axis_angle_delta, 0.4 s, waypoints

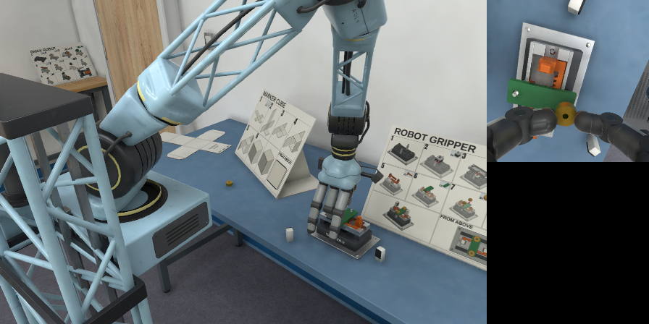R 539 -224 105, 0 3 -100, -100 -6 0, 17, tips 0 -23 159, 30 96 176, 0 17 161, -30 96 176. Base. Camera -289 -628 717, 67 60 -44, 64 -77 -6

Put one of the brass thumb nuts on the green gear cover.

position: 0.0 0.1 -0.6; rotation: -0.94 0.00 0.33 1.5; gripper: 0.2; thumb: 0.0 1.1 -0.6; index: 0.0 0.0 0.0; middle: 0.0 -1.7 -1.0; ring: 0.0 0.0 0.0
